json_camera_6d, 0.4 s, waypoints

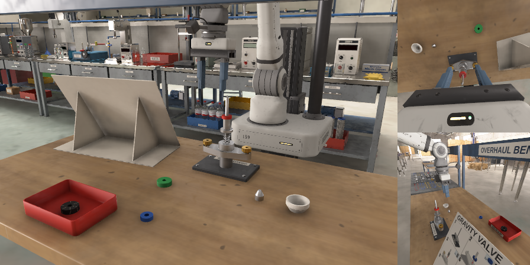R 35 -127 864, -2 96 27, -84 -16 52, 54. Base. Camera 420, -1 -95 -31
{"arm": {"position": [0.035, -0.127, 0.864], "rotation": [-0.548, 0.213, -0.809, -0.836, -0.164, 0.524], "gripper": 0.054}, "base": [0.000, 0.000, 0.000]}

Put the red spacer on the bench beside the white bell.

{"arm": {"position": [0.079, -0.134, 0.911], "rotation": [-0.515, 0.269, -0.814, -0.857, -0.152, 0.492], "gripper": 0.054}, "base": [0.000, 0.000, 0.000]}
